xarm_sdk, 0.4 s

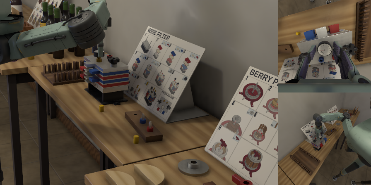R 542 184 195, 0 0 -100, -24 97 0, 52. Base. Camera 664 -1549 655, 2 94 -34, 100 -1 3
arm.set_servo_cartesian([542.1, 184.1, 195.3, 179.9, 0.0, -165.9])
arm.set_gripper_position(368)
base.move(0.0, 0.0, 0.0)

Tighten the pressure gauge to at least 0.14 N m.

arm.set_servo_cartesian([542.4, 184.3, 195.2, 179.8, -0.1, -114.8])
base.move(0.1, 0.0, 0.0)
